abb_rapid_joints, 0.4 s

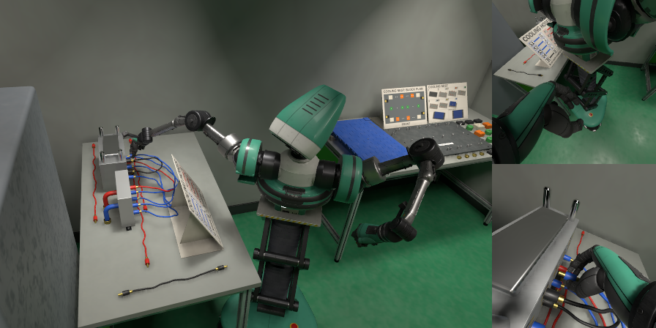R joints 59 127 -129 58 -77 26 -81, -240 -871 984, 11 -30 -95, -87 -49 5, 13, tips 14 33 124, 24 60 126, 6 61 125, -10 43 56, -22 42 51. L joints -2 132 0 117 -20 88 94, 254 290 1143, -35 20 -92, 32 94 9, 29, tips 15 -25 124, 24 -69 125, 7 -68 125, -10 -40 66, -21 -39 60. Torso joints 322. Base. Camera 1289 -32 2093, -82 -12 -56, -19 98 8
T_ROB_R: MoveAbsJ [58.6,127.4,-129.3,57.9,-76.7,25.6,-81.5], vmax, fine, tool0;
T_ROB_R: g_MoveTo 13.0;
T_ROB_R: Set_thumb [14.5,32.5,124.4];
T_ROB_R: Set_index [23.5,59.7,125.7];
T_ROB_R: Set_middle [6.1,61.2,124.6];
T_ROB_R: Set_ring [-10.4,43.0,55.6];
T_ROB_R: Set_little [-21.9,41.6,50.8];
T_ROB_L: MoveAbsJ [-2.2,131.8,0.0,117.4,-20.0,87.9,94.1], vmax, fine, tool0;
T_ROB_L: g_MoveTo 28.8;
T_ROB_L: Set_thumb [15.2,-24.9,124.2];
T_ROB_L: Set_index [24.1,-68.8,124.8];
T_ROB_L: Set_middle [6.5,-68.4,125.3];
T_ROB_L: Set_ring [-9.9,-40.1,66.2];
T_ROB_L: Set_little [-21.2,-38.9,59.9];
Set_torso [321.6];
Set_base [0.0,0.0,0.0];

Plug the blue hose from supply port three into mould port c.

T_ROB_R: MoveAbsJ [60.3,126.0,-129.4,55.0,-75.9,26.9,-83.1], vmax, fine, tool0;
T_ROB_R: g_MoveTo 0.2;
T_ROB_R: Set_thumb [15.1,45.6,120.5];
T_ROB_R: Set_index [22.5,53.4,123.6];
T_ROB_R: Set_middle [5.8,55.0,121.8];
T_ROB_R: Set_ring [-10.6,43.3,55.3];
T_ROB_R: Set_little [-21.3,41.0,51.7];
T_ROB_L: MoveAbsJ [-2.2,131.9,0.0,117.4,-20.0,87.9,94.1], vmax, fine, tool0;
T_ROB_L: g_MoveTo 29.2;
T_ROB_L: Set_thumb [15.2,-24.7,124.2];
T_ROB_L: Set_index [24.3,-68.6,124.9];
T_ROB_L: Set_middle [6.5,-69.1,125.4];
T_ROB_L: Set_ring [-10.0,-40.1,66.3];
T_ROB_L: Set_little [-21.0,-39.5,59.3];
Set_base [-0.1,0.0,0.0];
